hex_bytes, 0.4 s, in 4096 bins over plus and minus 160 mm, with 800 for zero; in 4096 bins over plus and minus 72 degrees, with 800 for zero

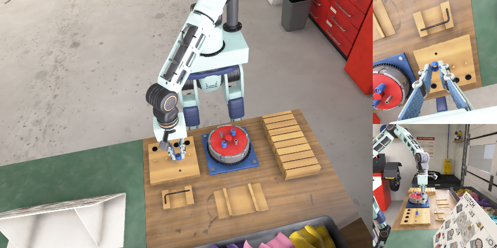R -133 784 500, 0 100 -1, -99 0 -11, 18. Base. Camera 903, -10 77 62, 99 13 0

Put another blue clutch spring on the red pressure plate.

7DD6FD6A47FF7F878BEB7800800800
